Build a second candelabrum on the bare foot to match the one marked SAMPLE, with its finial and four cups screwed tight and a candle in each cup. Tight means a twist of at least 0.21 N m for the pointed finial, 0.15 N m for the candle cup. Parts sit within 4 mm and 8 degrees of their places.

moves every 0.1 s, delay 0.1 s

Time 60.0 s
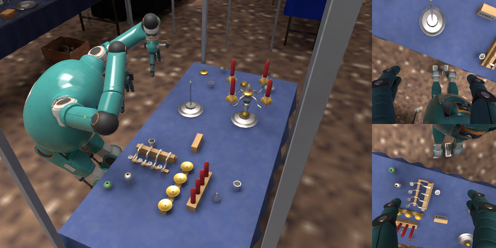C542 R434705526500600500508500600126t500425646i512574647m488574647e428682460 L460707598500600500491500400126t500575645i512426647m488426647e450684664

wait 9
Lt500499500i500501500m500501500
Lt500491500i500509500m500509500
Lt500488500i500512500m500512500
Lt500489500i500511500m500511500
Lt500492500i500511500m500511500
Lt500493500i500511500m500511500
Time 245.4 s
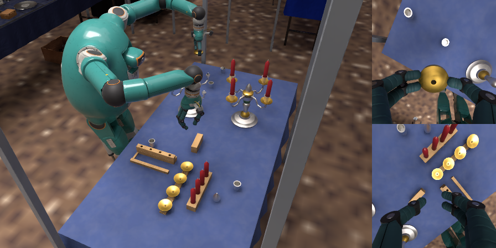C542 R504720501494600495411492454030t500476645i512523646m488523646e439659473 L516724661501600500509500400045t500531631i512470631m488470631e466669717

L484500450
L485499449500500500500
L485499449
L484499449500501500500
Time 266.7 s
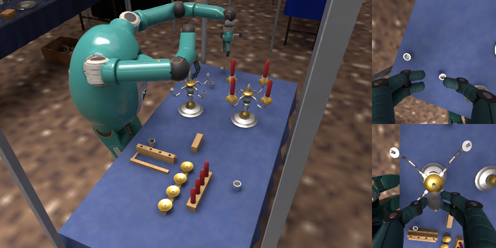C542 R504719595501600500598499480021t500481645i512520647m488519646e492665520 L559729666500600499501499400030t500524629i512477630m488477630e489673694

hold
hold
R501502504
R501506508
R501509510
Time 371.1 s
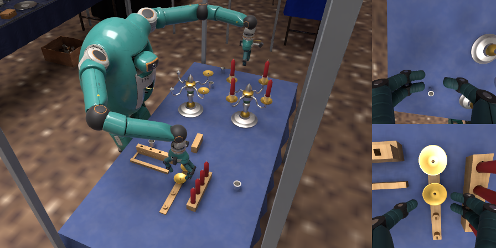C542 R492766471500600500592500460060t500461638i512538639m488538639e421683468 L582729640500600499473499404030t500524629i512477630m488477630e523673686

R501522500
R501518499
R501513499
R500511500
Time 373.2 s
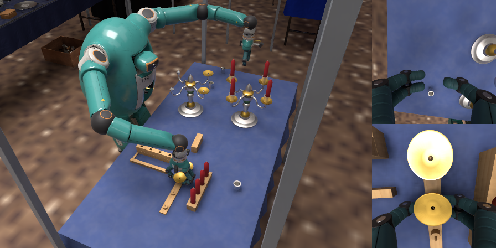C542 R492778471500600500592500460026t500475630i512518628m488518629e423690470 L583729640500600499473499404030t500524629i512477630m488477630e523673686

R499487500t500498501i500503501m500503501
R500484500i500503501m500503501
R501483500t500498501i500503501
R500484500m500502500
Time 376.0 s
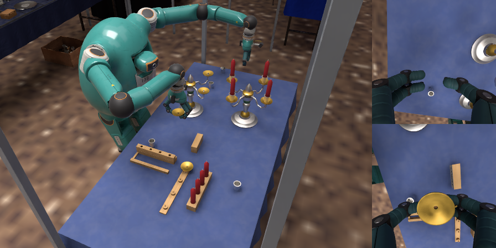C542 R489734535499600499590500456033t500473629i512523630m488523630e442675476 L582729640500600499473500404030t500524629i512477630m488477630e523673686

R496482551500500501500
R495482550500500501500
R496482550500501501500
R497482551500501501500
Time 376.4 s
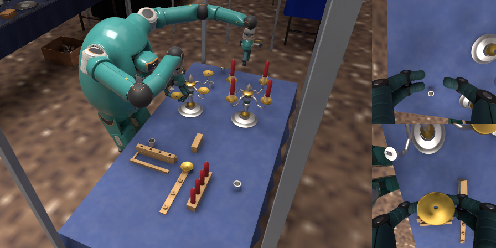C542 R487726557498600498589501455033t500473629i512523630m488523630e457673488 L583729640500600499473500404030t500524629i512477630m488477630e523673686

R498482551
R498482550500500501500
R497482550500501502500
R496482552
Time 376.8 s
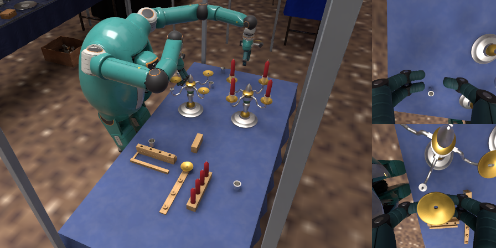C542 R486718579496600498589502454033t500473629i512523630m488523630e472669505 L583729640500600499473500404030t500524629i512477630m488477630e523673686

R497485552
R497490550500500500500
R498501543500501499500
R499513536501501498500
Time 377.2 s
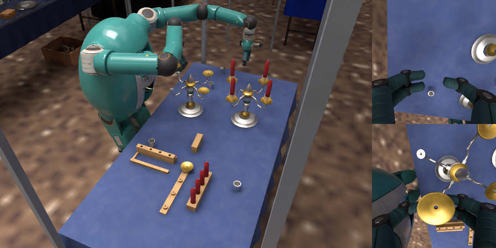C542 R484713601495600497588503453033t500473629i512523630m488523630e480664527 L582729640500600499473500404030t500524629i512477630m488477630e523673686

R500520528502500498500
R500522522502500498500
R500521518502501498500
R499517515502501498500
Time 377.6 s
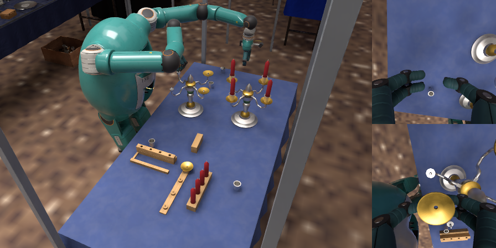C542 R484722613498600499588501453033t500473629i512523630m488523630e483667538 L582729640500600499473500404030t500524629i512477630m488477630e523673686

R500511509501500498500
R500507505
R500504502
R500502501
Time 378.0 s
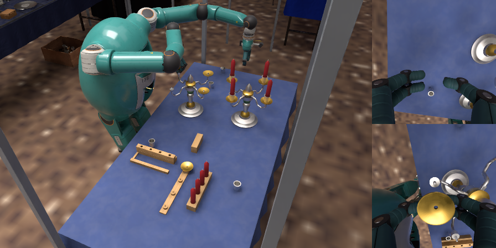C542 R484726617500600500588500452033t500473629i512523630m488523630e483670542 L582729640500600499473499404030t500524629i512477630m488477630e523673686

hold
hold
R503502506501500500500
R507504512
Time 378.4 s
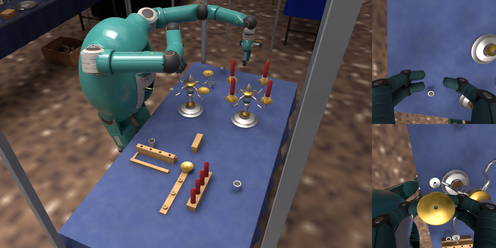C542 R484727617500600500588500452033t500473629i512523630m488523630e483670542 L582729640500600499473499404030t500524629i512477630m488477630e523673686

R509507516501500501500
R510509516
R506508510501500500500
R502505503
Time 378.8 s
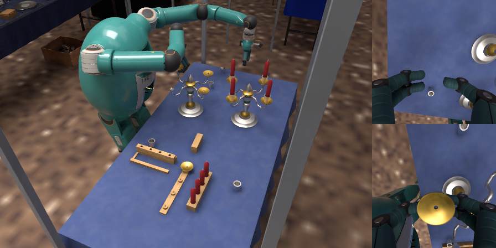C542 R488730624499600501588502452033t500473629i512523630m488523630e483672548 L583729640500600499473499404030t500524629i512477630m488477630e523673686

R500503500
hold
hold
hold
R501501500
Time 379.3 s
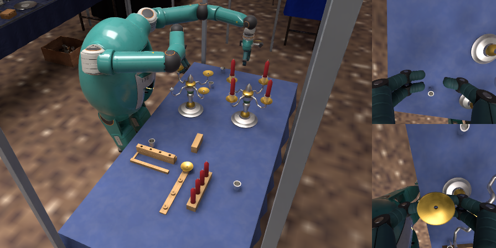C542 R488731624499600502588502452033t500473629i512523630m488523630e483673548 L583729640500600499473499404030t500524629i512477630m488477630e523673686

hold
R500502500500500501500
R500503500
R500505500
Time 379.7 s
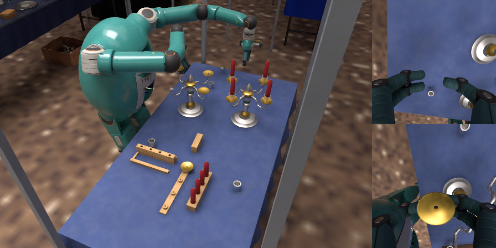C542 R488732624498600502588503452033t500473629i512523630m488523630e483673548 L582729640500600499473499404030t500524629i512477630m488477630e523673686

R500505500
hold
R500501500
R500501500
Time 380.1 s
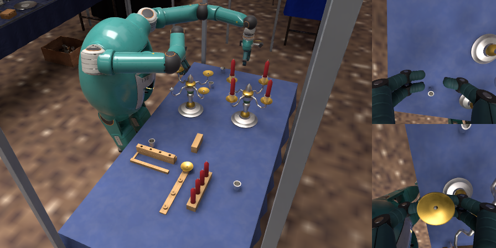C542 R488734624498600502588503452033t500473629i512523630m488523630e483674548 L582729640500600499473499404030t500524629i512477630m488477630e523673686

R500502500
hold
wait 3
R500501499
R500503500
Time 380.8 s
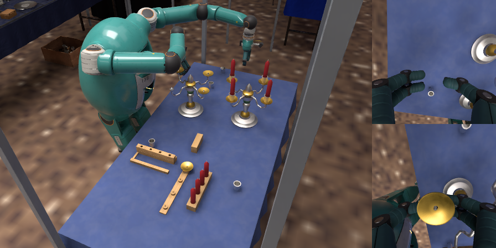C542 R488734624498600502588503452033t500473629i512523630m488523630e483674548 L582729640500600499473499404030t500524629i512477630m488477630e523673686

R500504500500500499500
R499503500
Rt500498503i500503503m500503503
Rt500492509i500510508m500510508
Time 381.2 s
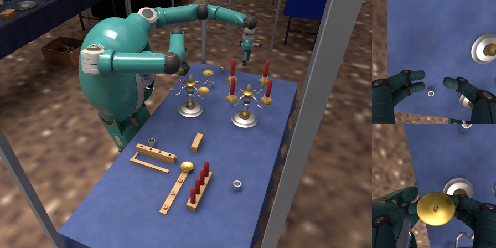C542 R488736624499600502588502452033t500473629i512523630m488523630e483675548 L583729640500600499473499404030t500524629i512477630m488477630e523673686

Rt500487510i500512508m500515510
Ri500514508m500514508
hold
hold
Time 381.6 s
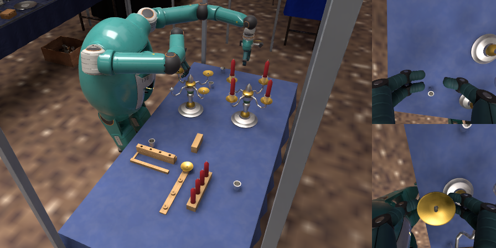C542 R488736624499600502588502452056t500462639i512535639m488536640e483675548 L582729640500600499473499404030t500524629i512477630m488477630e523673686

Rt500498500
Rt500500499
hold
Rt500499500
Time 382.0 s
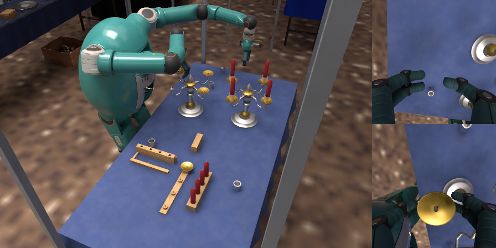C542 R488736624499600502588502452063t500460640i512540641m488540641e483675548 L582729640500600499473499404030t500524629i512477630m488477630e523673686

hold
Rt500499501
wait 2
R500497500
R500493500
R500485499
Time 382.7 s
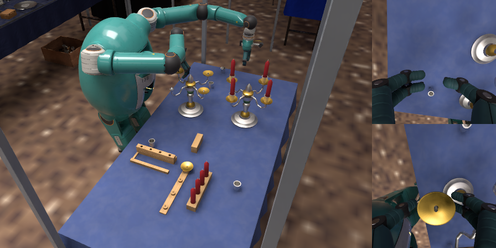C542 R488735624499600502588502452064t500459640i512540641m488540641e483675548 L582729640500600499473499404030t500524629i512477630m488477630e523673686

R499478497t500502497i500498497m500498497
R500471492500498499500t500503500i500498500m500498500
R501467485500497498500t500501498i500498498m500498498
R500464475501495498500t500502500i500498500m500498500
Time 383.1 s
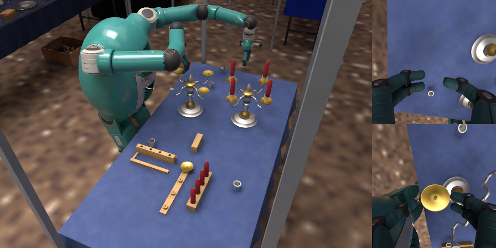C542 R488726623500600502588501453061t500460639i512538640m488538640e483670546 L582729640500600499473499404030t500524629i512477630m488477630e523673686

R500464468501494498500t500506499i500495499m500495499
R502473462500494499500t500500499i500501499m500501499
R504485458499494499500t500498499
R506497454499495500500
